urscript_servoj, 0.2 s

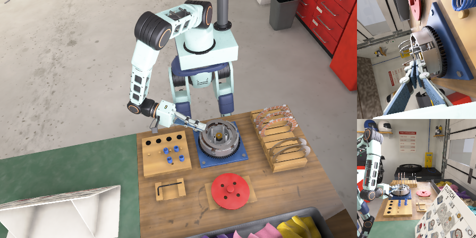R joints 30 63 -23 113 80 99 -88, 426 -73 96, 48 85 -21, -10 -18 -98, 1. Torso joints 430. Base. Camera 1024 -134 903, -63 -2 -77, 13 98 -13
servoj([0.5172, 1.1048, -0.3937, 1.9696, 1.3963, 1.7214, -1.5350])
rq_move(253)
set_torso([0.430])
set_base([0.000, 0.000, 0.0000])

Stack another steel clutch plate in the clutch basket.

servoj([0.5176, 1.1108, -0.3898, 1.9667, 1.4000, 1.7189, -1.5379])
rq_move(255)
